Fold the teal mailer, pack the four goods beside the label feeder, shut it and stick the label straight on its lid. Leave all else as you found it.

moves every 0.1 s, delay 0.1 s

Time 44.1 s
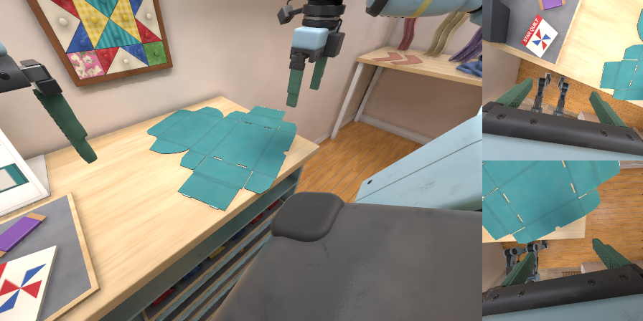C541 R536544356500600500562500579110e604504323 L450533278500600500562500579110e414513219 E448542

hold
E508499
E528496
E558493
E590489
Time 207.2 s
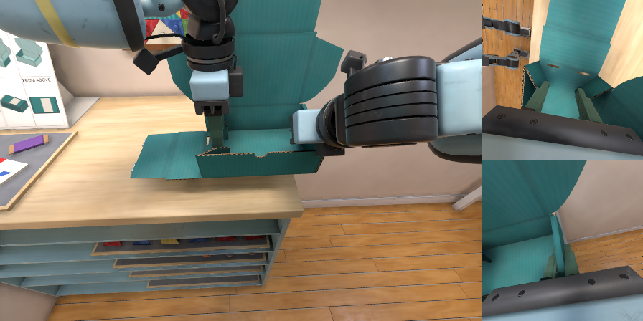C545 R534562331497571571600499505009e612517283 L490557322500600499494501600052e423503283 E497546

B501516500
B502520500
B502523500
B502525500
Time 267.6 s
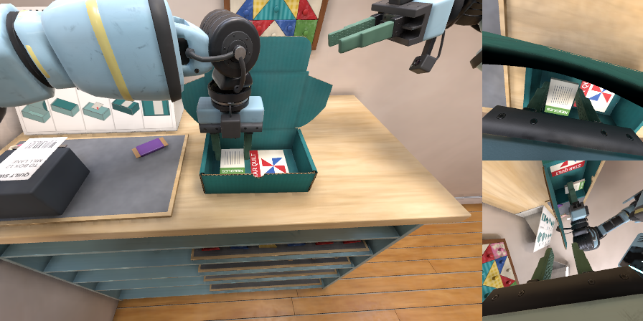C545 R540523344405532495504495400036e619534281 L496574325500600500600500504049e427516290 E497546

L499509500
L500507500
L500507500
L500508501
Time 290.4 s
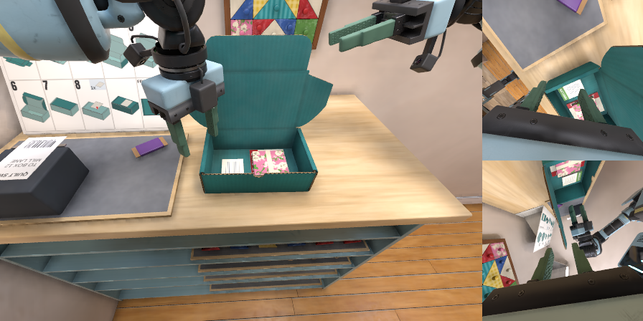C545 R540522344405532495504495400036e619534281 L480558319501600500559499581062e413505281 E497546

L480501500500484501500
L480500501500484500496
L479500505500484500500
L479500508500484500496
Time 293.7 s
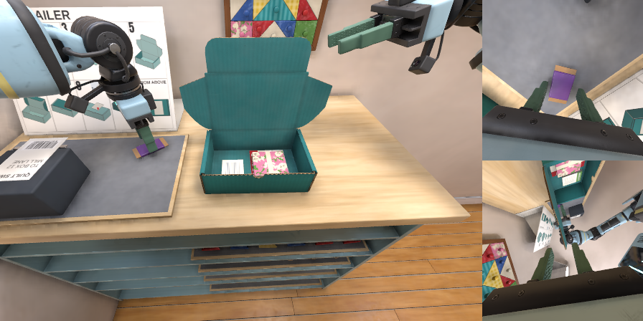C545 R540523344405532495504495400036e619534281 L442577341500600499438500578055e397517279 E497546

L499505500
L499504500500500500496
L499504500
hold
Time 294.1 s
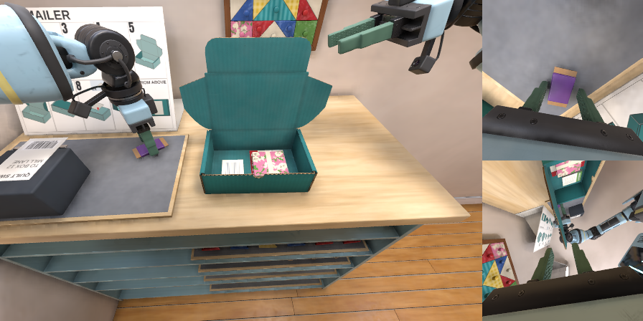C545 R540523344405532495504495400036e619534281 L442580341500600499438500578054e397518279 E497546

L500501500
hold
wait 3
L500500500500500500497
L501500500500500500497
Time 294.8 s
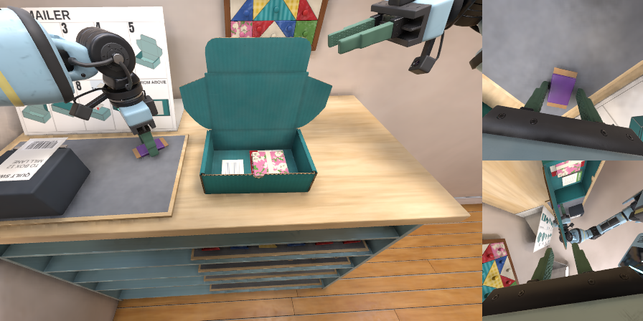C545 R540523344405532495504495400036e619534281 L442581341500600499438500578054e397518279 E497546

L501500500500500500497
L500500500500500500497
hold
L500500500500500500497
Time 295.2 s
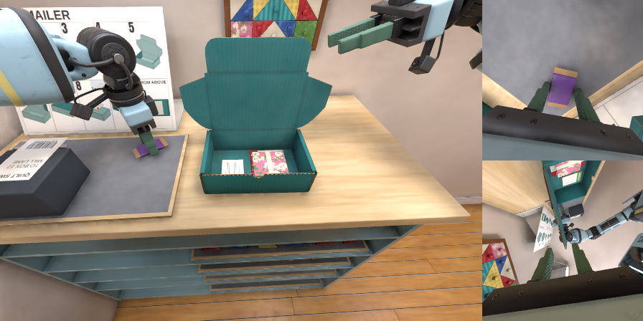C545 R540523344405532495504495400036e619534281 L442581341500600499438500578048e397518279 E497546

hold
L500500500500500500497
hold
L500500500500500500497
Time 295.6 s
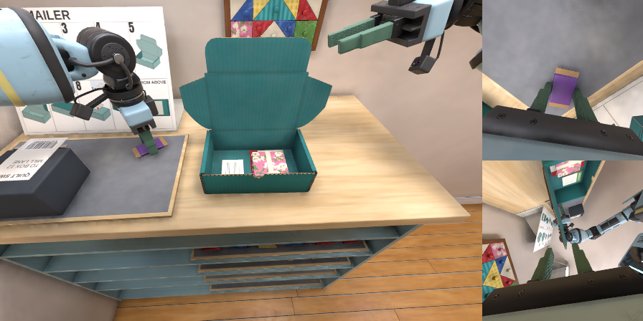C545 R540523344405532495504495400036e619534281 L442581341500600499438500578042e397518279 E497546

hold
L500500500500500500497
L500500500500500500497
L500500500500500500497
L500500500500500500497
L500500500500500500497
L500500500500500500497
L500500500500500500497
L500500500500500500497
L500500500500500500497
L500500500500500500497
L500497499500500500497
L500493499500500500497
L500491499500500500497
L501490499500500500497
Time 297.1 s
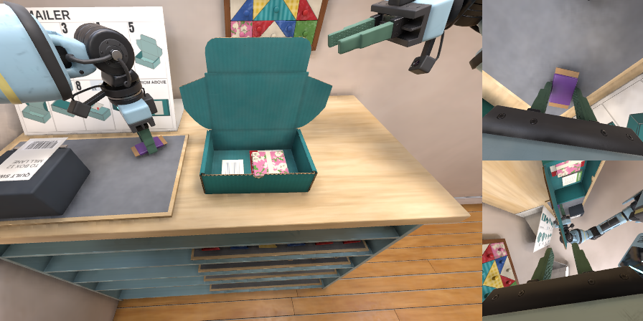C545 R540523344405532495504495400036e619534281 L442579341500600499438500578041e397517279 E497546

L504485496500503500497
L508479493500506500497
L510476492500507500497
L510478491500507500497
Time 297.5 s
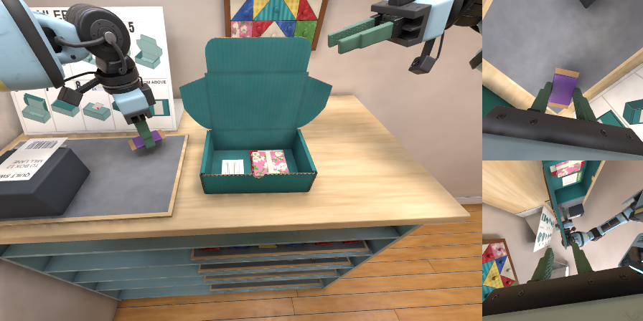C545 R540523344405532495504495400036e619534281 L445571339500600500442500582041e397515278 E497546

L512484488500509500497
L515487485500510500497e502490496
L516489483500511500497
L517489482500511500500
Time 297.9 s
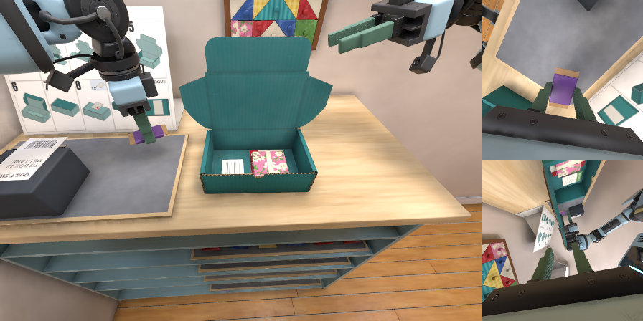C545 R540523344405532495504495400036e619534281 L450564333500600500454500589041e398510277 E497546

L517489483500511500497
L518489484499510500500
L523493486499509500497
L527497489500509500500
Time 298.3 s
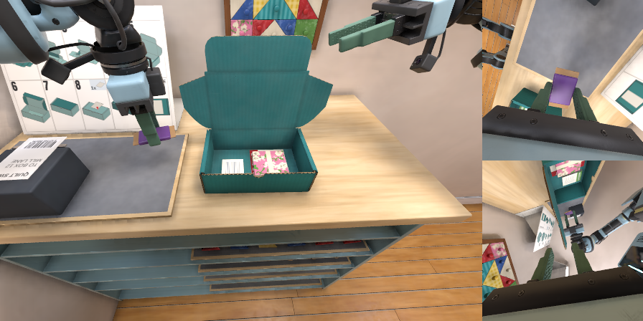C545 R540522344405532495504495400036e619534281 L458559326500600500469500595041e399507276 E497546

L529499491500509500500
L530499492500509500500e518494507
L529499492500508499500
L529499492500508499500
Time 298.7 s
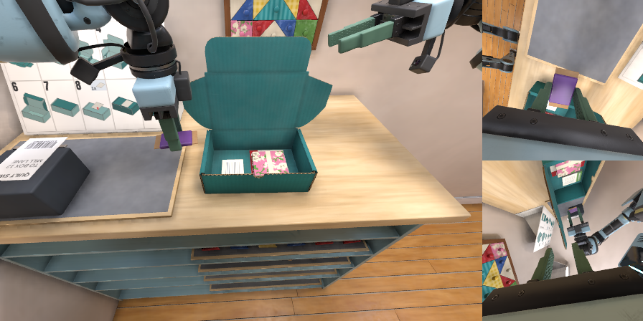C545 R540523344405532495504495400036e619534281 L471559322499600500482500598041e406506279 E497546

L528502495500507500500
L528503500500505500500
L528503502500504500500
L528503502500503500500
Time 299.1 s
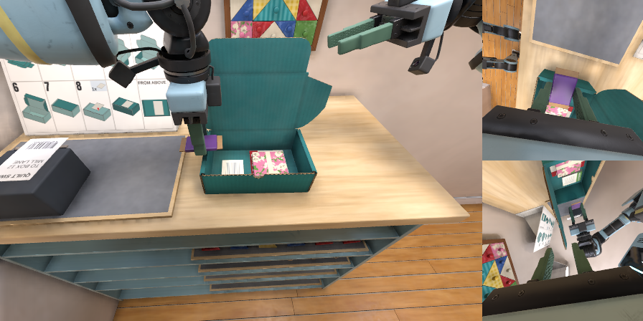C545 R540523344405532495504495400036e619534281 L483560321500600500491500600041e415506282 E497546

L528504501500503500500
L526505501500504499500e523500504
L518507501
L509510501
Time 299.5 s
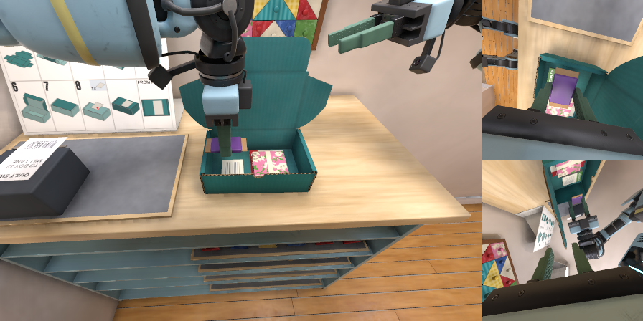C545 R540523344405532495504495400036e619534281 L494561321500600500496500600041e425505285 E497546

L504511501
L503511501
L504511501
L504511500
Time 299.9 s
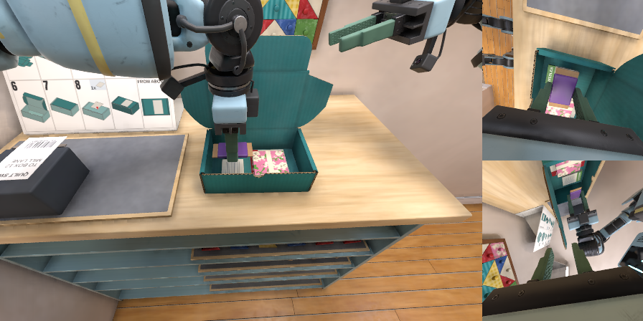C545 R540522344405532495504495400036e619534281 L496566322500600500496500600041e428507286 E497546

L502507500
hold
L500500500
hold
L500501500
L500505500500500501500
